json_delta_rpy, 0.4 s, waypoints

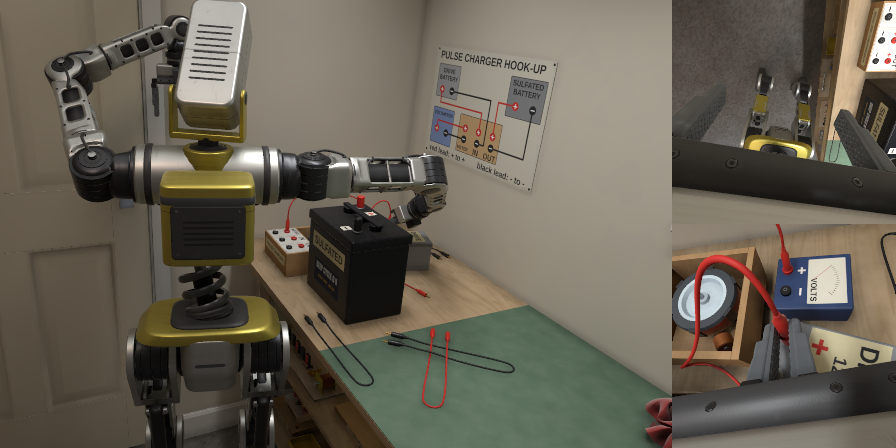R 472 -569 140, 71 33 -62, 42 -91 0, 11. L 395 73 484, 0 0 -100, 0 -100 0, 110. Base. Camera -1110 -7 754, 91 -22 -35, -20 -98 7

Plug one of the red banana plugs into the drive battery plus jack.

{"right": {"position": {"x": 0.1, "y": 0.1, "z": -10.1}, "rotation": {"roll": -0.3, "pitch": 0.7, "yaw": 0.1}, "grip": 0.00}, "left": {"position": {"x": 1.5, "y": -1.0, "z": -0.7}, "rotation": {"roll": 0.1, "pitch": 0.1, "yaw": 0.0}}, "base": {"forward": 0.1, "left": 0.0, "turn_left": 0.0}}
